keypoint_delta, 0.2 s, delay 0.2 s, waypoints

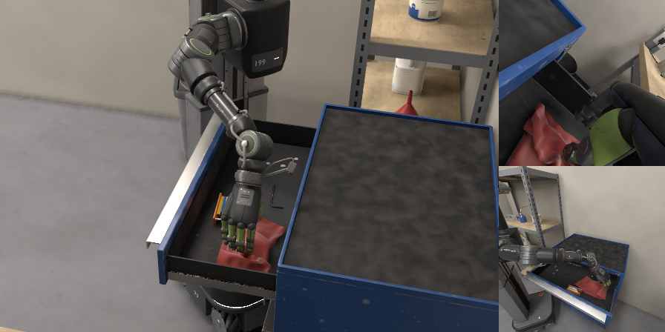R 22 1058 1189, -1 100 0, -23 0 -97, 34, tips 16 25 113, 25 73 114, 7 76 114, -11 76 111, -28 77 98. Camera 1976, 1 58 81, 100 -2 0

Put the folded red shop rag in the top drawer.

R501491500500499505498499496t500500500i500502500m500500500r500500500l499501500
